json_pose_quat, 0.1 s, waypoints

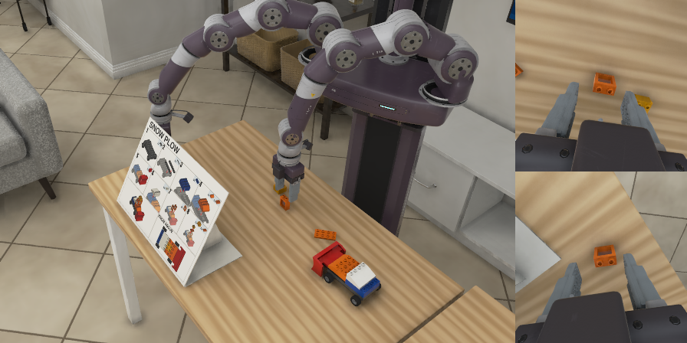R 350 -591 70, 0 0 -100, -75 -67 0, 56. L 313 -145 71, 0 0 -100, -37 -93 0, 56. Base. Camera 1410 420 1159, -66 -40 -63, -53 85 1
{"right": {"position": [0.350, -0.591, 0.070], "rotation": [0.002, -0.913, 0.409, 0.001], "gripper": 0.056}, "left": {"position": [0.313, -0.145, 0.071], "rotation": [0.002, 0.982, -0.189, 0.001], "gripper": 0.056}, "base": [0.000, 0.000, 0.000]}

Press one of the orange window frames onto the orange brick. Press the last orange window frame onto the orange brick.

{"right": {"position": [0.349, -0.591, 0.070]}, "left": {"rotation": [-0.001, 0.982, -0.190, -0.001]}, "base": [0.000, -0.001, 0.000]}
